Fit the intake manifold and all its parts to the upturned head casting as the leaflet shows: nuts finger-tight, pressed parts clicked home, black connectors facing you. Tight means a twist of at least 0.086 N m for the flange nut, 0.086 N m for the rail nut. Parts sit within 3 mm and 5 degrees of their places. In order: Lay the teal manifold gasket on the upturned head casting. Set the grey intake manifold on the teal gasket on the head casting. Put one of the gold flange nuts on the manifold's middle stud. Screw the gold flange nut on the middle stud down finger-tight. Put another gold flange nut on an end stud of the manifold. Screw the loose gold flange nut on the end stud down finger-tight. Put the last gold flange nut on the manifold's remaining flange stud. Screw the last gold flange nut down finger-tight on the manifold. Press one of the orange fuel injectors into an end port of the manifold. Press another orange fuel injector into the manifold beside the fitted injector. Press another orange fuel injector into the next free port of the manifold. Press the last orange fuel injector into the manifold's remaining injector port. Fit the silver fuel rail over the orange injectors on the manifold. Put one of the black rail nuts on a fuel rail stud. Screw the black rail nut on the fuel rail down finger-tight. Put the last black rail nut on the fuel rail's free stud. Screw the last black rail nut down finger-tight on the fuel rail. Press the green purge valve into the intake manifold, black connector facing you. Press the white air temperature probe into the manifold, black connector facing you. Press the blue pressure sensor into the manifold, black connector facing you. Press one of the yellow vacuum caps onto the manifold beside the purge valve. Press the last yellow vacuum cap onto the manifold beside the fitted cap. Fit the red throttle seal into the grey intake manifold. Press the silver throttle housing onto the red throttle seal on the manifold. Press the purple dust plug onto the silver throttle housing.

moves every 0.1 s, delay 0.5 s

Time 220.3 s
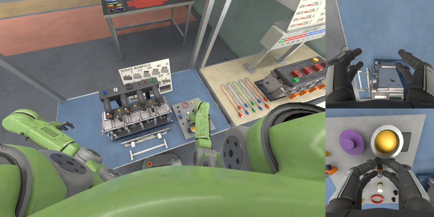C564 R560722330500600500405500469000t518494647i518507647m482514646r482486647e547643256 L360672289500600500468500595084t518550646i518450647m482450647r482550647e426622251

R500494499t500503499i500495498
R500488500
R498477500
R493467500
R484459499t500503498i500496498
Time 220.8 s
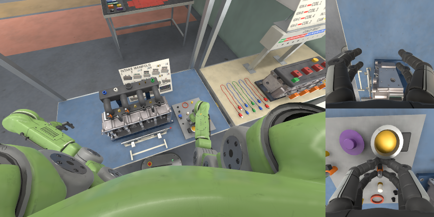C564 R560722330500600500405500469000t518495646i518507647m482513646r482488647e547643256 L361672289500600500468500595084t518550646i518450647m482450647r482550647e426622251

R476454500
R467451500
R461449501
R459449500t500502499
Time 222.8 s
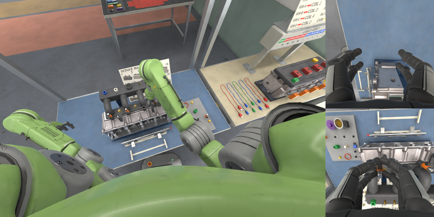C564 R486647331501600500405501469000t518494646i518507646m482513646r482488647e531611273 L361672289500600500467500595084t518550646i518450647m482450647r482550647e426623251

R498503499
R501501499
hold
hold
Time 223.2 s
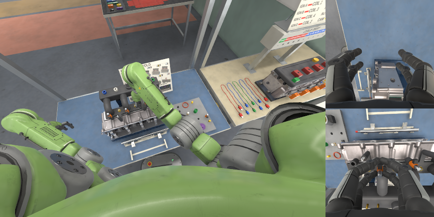C564 R470653331501600500405501469000t518494646i518507646m482513646r482488647e522611278 L361671289500600500467500595084t518550646i518450647m482450647r482550647e427622251

hold
Ri500497498
hold
hold
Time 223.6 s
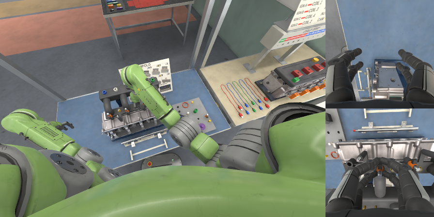C564 R469654332500600500405500469000t518494646i518507646m482513646r482488647e521612278 L361671289500600500468500595084t518550646i518450647m482450647r482550647e426622251

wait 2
R501501499500501500500
R502503499i500496499
R502506499
R502509499
R502511499
R501512499
R501511499
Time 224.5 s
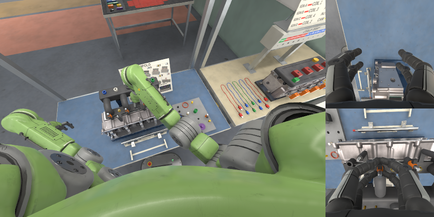C564 R469654332500600500405500469000t518494646i518507646m482513646r482488647e521612278 L361671289500600500468500595084t518550646i518450647m482450647r482550647e426622251

R501509499
R502509498
R502511498
hold
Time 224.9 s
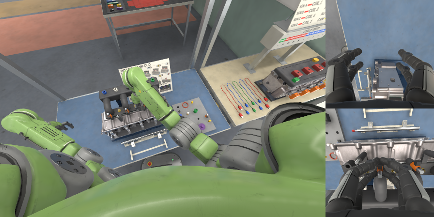C564 R470658332500600500405500469000t518494646i518507646m482513646r482488647e522614278 L361671289500600500468500595084t518550646i518450647m482450647r482550647e426622251

hold
R502507499
R502505499
R502502499
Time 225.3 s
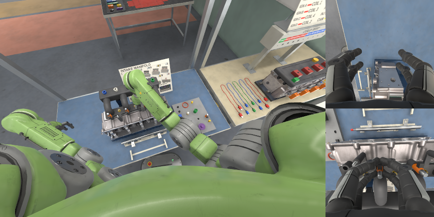C564 R469661332500600501405500470000t518494646i518507646m482512646r482488646e522616278 L361671289500600500468500595084t518550646i518450647m482450647r482550647e426622251

R502499499
R502497499
R501497499
R501497499
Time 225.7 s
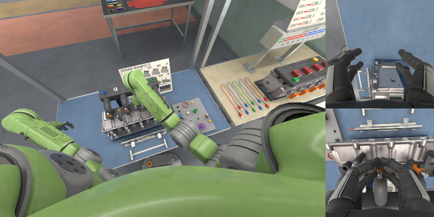C564 R469661332500600502405500470000t518494646i518507646m482512645r482487646e522617278 L360671290500600500468500595084t518550646i518450647m482450647r482550647e426622252

hold
hold
hold
Rt500500499i500498499m500495498r500505498
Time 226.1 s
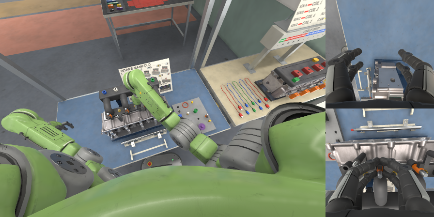C564 R470660332500600500405500470000t518494646i518507646m482513646r482487647e522616278 L361671289501600500468500595084t518550646i518450647m482450647r482550647e426622251

Rt500495500i500504500m500499499r500501499
Rt500489500i500510500m500503500r500496499
Rt500488501i500512501m500505500r500495500
Rr500495500
Rt500497500i500504500r500497500
R501497499i500501500r500499500
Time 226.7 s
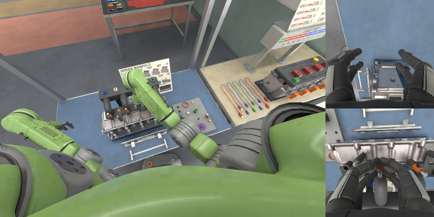C564 R470660332500600500405500470000t518493646i518507646m482513647r482487647e522616278 L361671289500600500468500595084t518550646i518450647m482450647r482550647e426622251

R501492499
R504484499500501500500t500501500i500499500
R509477499
R519477500500503500500
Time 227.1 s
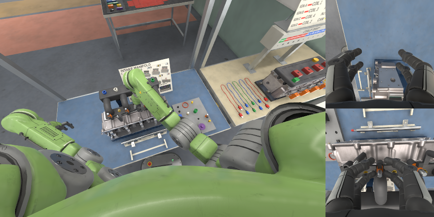C564 R469660332500600500405500470021t518481647i518518647m482517647r482482647e522616278 L361671289500600500468500595084t518550646i518450647m482450647r482550647e426622251

R533484502500506500500e517486493 Le499501500
R547497503500509500500e525494488
R557509504500510500500e528505485
R561521504499511499500e527514483
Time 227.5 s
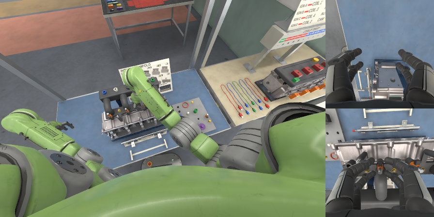C564 R470655332500600500405500470021t518482646i518518647m482518647r482482647e522614278 L361671289501600500468500595084t518550646i518450647m482450647r482550647e426622251

R560528504499511499500e524516483 Le500497500
R558533504500511499500
R558535504500511499500
R557536503500511499500
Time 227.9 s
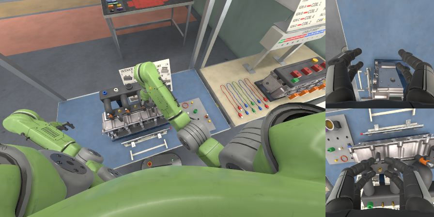C564 R488653333499600500402499481020t518482646i518518647m482518647r482482647e532612273 L361672289501600500468500595084t518550646i518450647m482450647r482550647e426624251

R557536503500510499500
R557536503501510499500
R557536504501511499500
R557536504500511499500
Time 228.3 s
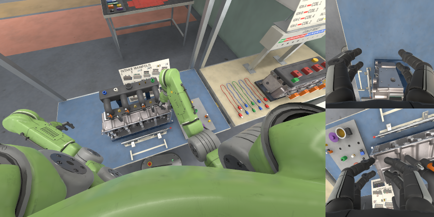C564 R509663335499600500400499495020t518482646i518518647m482518647r482482647e539617267 L361672289501600500468500595084t518550646i518450647m482450647r482550647e426623251

R557536504500510499500
R557536504501510500500
R557536504501511499500
R557536504501511499500
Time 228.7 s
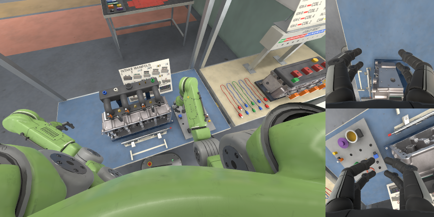C564 R533678337499600500401499510020t518482646i518518647m482518647r482482647e545624262 L361672289501600500468500595084t518550646i518450647m482450647r482550647e426623251

R557536504501510499500
R554533504501510499500
R550531504501509499500
R540525503501507499500
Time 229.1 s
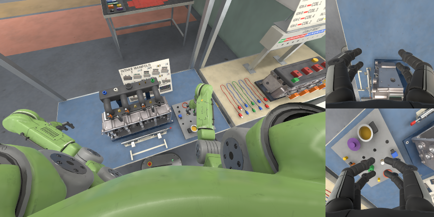C564 R556694339499600499403499525020t518482646i518518647m482518647r482482647e548630262 L361672289501600500468500595084t518550646i518450647m482450647r482550647e426623251

R527516501500505499500
R516508500500503499500
R507503500
hold
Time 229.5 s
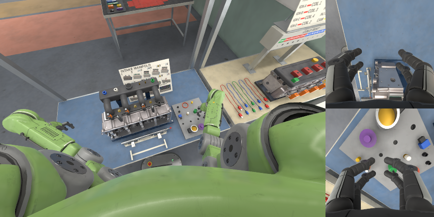C564 R579708341499600499408499539020t518482646i518518647m482518647r482482647e552633269 L360672289500600500468500595084t518550646i518450647m482450647r482550647e426623251

R500500500
hold
hold
hold
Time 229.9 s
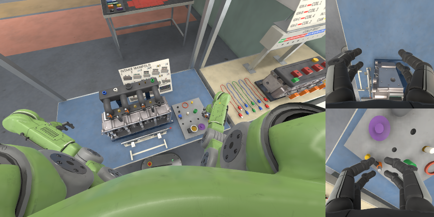C564 R589715341499600499411499545020t518482646i518518647m482518647r482482647e557634274 L360672289500600500468500595084t518550646i518450647m482450647r482550647e426623251

hold
hold
hold
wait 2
R500502499
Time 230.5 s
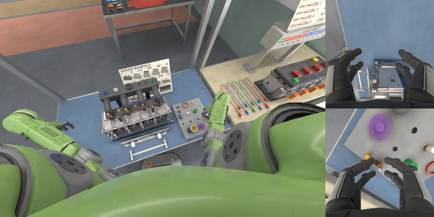C564 R589715342499600500411500545020t518482646i518518647m482518647r482482647e557634274 L360672289500600500468500595084t518550646i518450647m482450647r482550647e426623251

R500506499501500499500
R500512500
R500515500
R501514500
R501510499
R501505499
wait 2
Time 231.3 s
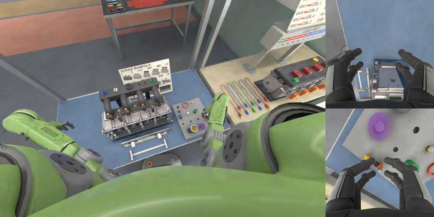C564 R589718342500600500411500545020t518482646i518518647m482518647r482482647e557634274 L360672289500600500468500595084t518550646i518450647m482450647r482550647e426623251

Rt500502500i500497500m500497500r500503500
Rt500504500i500495500m500495500r500505500
Rt500504500i500495500m500495500r500505500
Rt500504500i500495500m500495500r500505500
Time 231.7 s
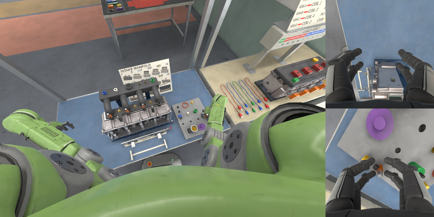C564 R589723342500600500411500545020t518482646i518518647m482518647r482482647e558635276 L360672289500600500468500595084t518550646i518450647m482450647r482550647e426623251

Rt500504500i500495500m500495500r500505500
Rt500504500i500495500m500500499r500506500
Rt500504500i500495500m500500499r500501499
Rt500504500i500495500r500501499
Rt500504500i500496500
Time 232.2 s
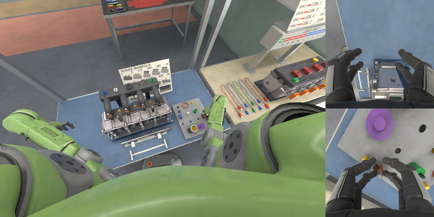C564 R589722342500600500411500545012t518486646i518514647m482514647r482486647e558635276 L360672289500600500468500595084t518550646i518450647m482450647r482550647e426623251

Ri500499499r500502499
Rt500502498i500494497m500494498r500507497
Rt500502498i500495497r500506498
Ri500495498r500506498
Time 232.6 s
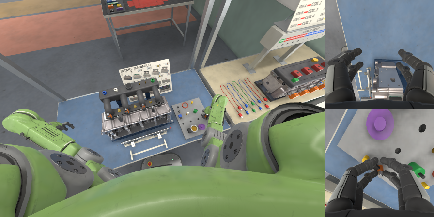C564 R589722342500600500411500545002t518491646i518508647m482515647r482488647e558635276 L360672289500600500468500595084t518550646i518450647m482450647r482550647e426623251

hold
hold
R500494500
R499486500
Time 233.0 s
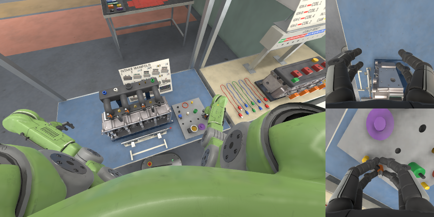C564 R589722342500600500411500545000t518493646i518507647m482515647r482488646e558635275 L360672289500600500468500595084t518550646i518450647m482450647r482550647e426623251

R497476499
R493467499
R482463499
R469462500
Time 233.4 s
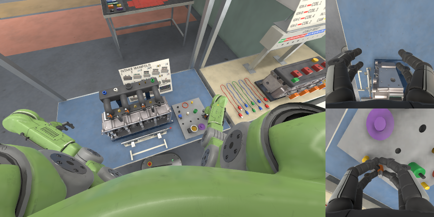C564 R589722342500600500411500545000t518493646i518506646m482514647r482488646e558635276 L360672289500600500468500595084t518550646i518450647m482450647r482550647e426623251

R455463499
R446463499
R442465499
R440465499
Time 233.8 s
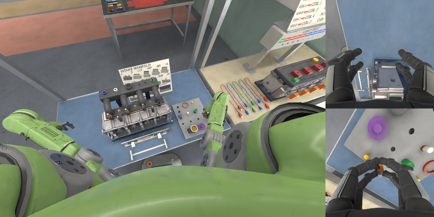C564 R587711341500600501411500545000t518493646i518506646m482514647r482489646e556634273 L360672289500600500468500595084t518550646i518450647m482450647r482550647e426623251

R440465499
R441465499
R442465499
R441465499
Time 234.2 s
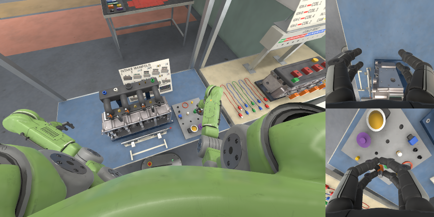C564 R565694341501600501411501545000t518493646i518506646m482514647r482489646e549632265 L361672289500600500468500595084t518550646i518450647m482450647r482550647e426623251

R441464499
R441465499
R440465499
R440467499
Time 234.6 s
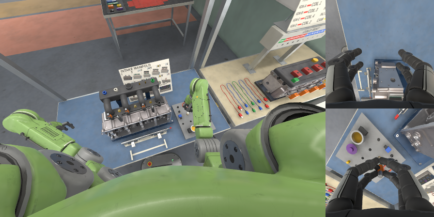C564 R543681341501600501411501545000t518493646i518506646m482514647r482489646e546629264 L361672289500600500468500595084t518550646i518450647m482450647r482550647e426623251

R443471499
R449477499
R462484499
R477491499
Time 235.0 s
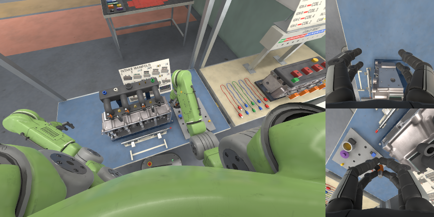C564 R519667341501600501411501545000t518493646i518506646m482514647r482489646e542625268 L361672289500600500468500595084t518550646i518450647m482450647r482550647e426623251

R490497498
R497499499
R500499499
R501499499500500501500
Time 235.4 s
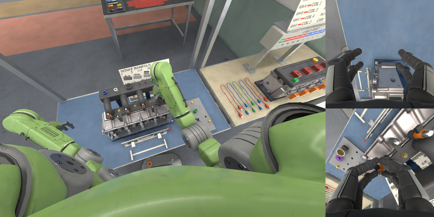C564 R496656341501600500411501545000t518493646i518506646m482514647r482489646e533618276 L361672289500600500468500595084t518550646i518450647m482450647r482550647e426623251

hold
hold
hold
hold
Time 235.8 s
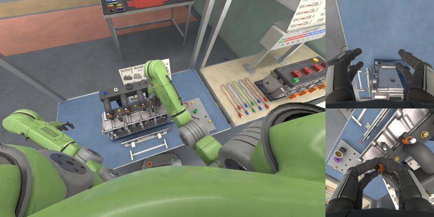C564 R491655340501600500411500545000t518493646i518506646m482514647r482489646e530617278 L361672289500600500468500595084t518550646i518450647m482450647r482550647e426623251

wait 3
R502500499
R503502499501499500500
R504505499501498499500
R503508498
R502511498500499500500e502499497 Le500501500
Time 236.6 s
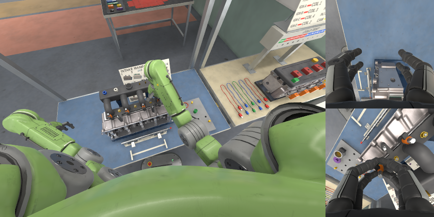C564 R491655340500600500411500545000t518493646i518506646m482514647r482489646e530617278 L361672289500600500468500595084t518550646i518450647m482450647r482550647e426623251

R501512499
R501512499
R501511499
R501509499
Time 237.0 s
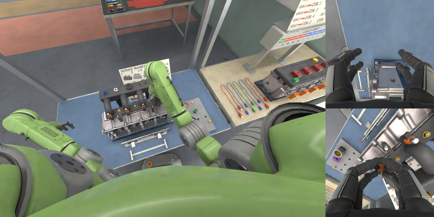C564 R492657340501600501410500544000t518493646i518506646m482514647r482489646e531618278 L361672289501600500468500595084t518550646i518450647m482450647r482550647e426623251

R502511499
Rt500502499
hold
R502507498
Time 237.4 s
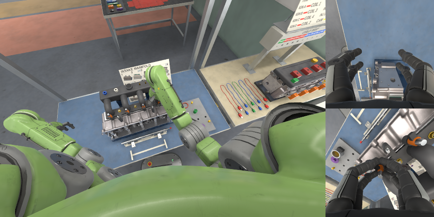C564 R492662340501600501410500543000t518493646i518506646m482514646r482489646e531620277 L361673289500600500468500595084t518550646i518450647m482450647r482550647e426624251

R502505498
R502502499
R502499498
R502497498
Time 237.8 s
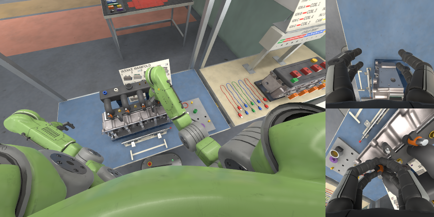C564 R492663341500600502410499543000t518493646i518505646m482513645r482488646e531621278 L361673290500600500468500595084t518550646i518450647m482450647r482550647e426624252

R502496499
hold
hold
hold
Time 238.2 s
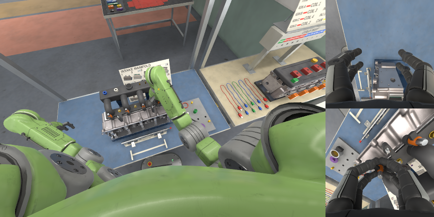C564 R492662341501600502410500543000t518492646i518505646m482514646r482488646e531620277 L361673289501600500468500595084t518550646i518450647m482450647r482550647e426624251

Rt500501500i500498499m500495499r500504499
Rt500496500i500504500m500498499r500499499
Rt500491500i500511500m500502499r500495500
Rt500491500i500512500m500503499r500493500
Rt500494501m500503500
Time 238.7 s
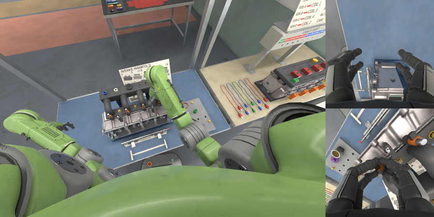C564 R492662340501600501410500543000t518492646i518505646m482515647r482489646e531620276 L361673289501600500468500595084t518550646i518450647m482450647r482550647e426624251

hold
R501497499
R501493499
R501486499
R501479499
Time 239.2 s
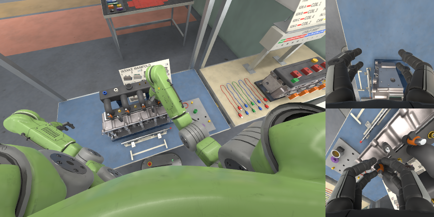C564 R492661340500600501410500543016t518484646i518515646m482517646r482484646e531620277 L361673289501600500468500595084t518550646i518450647m482450647r482550647e426624251

R501477499
R501482498
R501489499
hold
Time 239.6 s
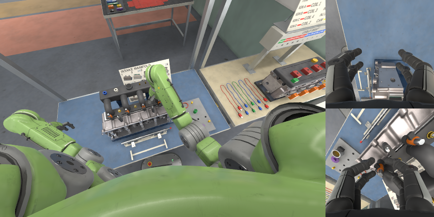C564 R492660340500600501410500543020t518482647i518518646m482518647r482482647e531619277 L361673289500600500468500595084t518550646i518450647m482450647r482550647e426624251

hold
hold
B499498504
B498494516
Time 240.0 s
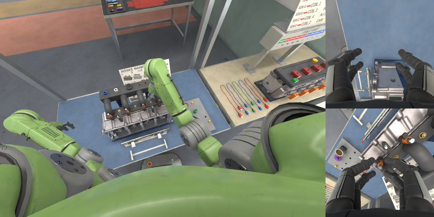C564 R492652340500600501410500543020t518482647i518518646m482518647r482482647e531614277 L361673289501600500468500595084t518550646i518450647m482450647r482550647e426624251

R502499498 B496488534
B494482550
B492477561
B491474567
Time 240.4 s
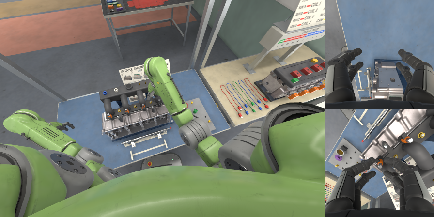C564 R492651340501600501410500543020t518482647i518518646m482518647r482482647e531613278 L361673289501600500468500595084t518550646i518450647m482450647r482550647e426624251

B491474568
B492476563
B494480552
B495486538
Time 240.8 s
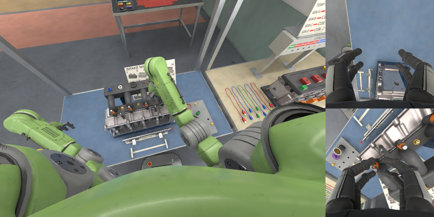C564 R493651340501600501410500543020t518482647i518518646m482518647r482482647e532613277 L361673289501600500468500595084t518550646i518450647m482450647r482550647e428624250

B497493521
hold
hold
hold
